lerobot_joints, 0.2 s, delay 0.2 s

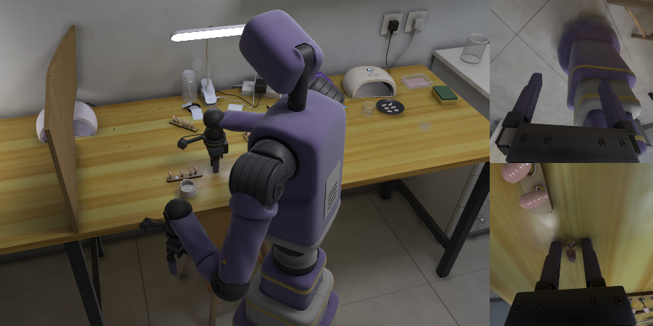R joints 32 33 -34 86 41 -93 -19, 367 -198 12, 0 1 -100, 70 -71 -1, 25. L joints 1 23 -21 115 20 -102 28, 254 151 -3, 0 0 -100, 0 -100 0, 68. Torso joints 338. Camera -242 783 995, 35 -68 -64, -88 -48 3
{"right_j1.pos": 32.3, "right_j2.pos": 32.6, "right_j3.pos": -34.0, "right_j4.pos": 85.6, "right_j5.pos": 40.9, "right_j6.pos": -92.6, "right_j7.pos": -19.1, "right_grip.pos": 36, "left_j1.pos": 1.3, "left_j2.pos": 22.9, "left_j3.pos": -20.5, "left_j4.pos": 115.5, "left_j5.pos": 20.1, "left_j6.pos": -102.2, "left_j7.pos": 28.0, "left_grip.pos": 100, "t1.pos": 337.9}

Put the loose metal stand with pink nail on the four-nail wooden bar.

{"right_j1.pos": 32.4, "right_j2.pos": 32.3, "right_j3.pos": -34.2, "right_j4.pos": 84.9, "right_j5.pos": 40.8, "right_j6.pos": -92.3, "right_j7.pos": -19.3, "right_grip.pos": 31, "left_j1.pos": 1.4, "left_j2.pos": 22.8, "left_j3.pos": -20.5, "left_j4.pos": 115.3, "left_j5.pos": 20.1, "left_j6.pos": -102.2, "left_j7.pos": 28.0, "left_grip.pos": 100, "t1.pos": 337.8}
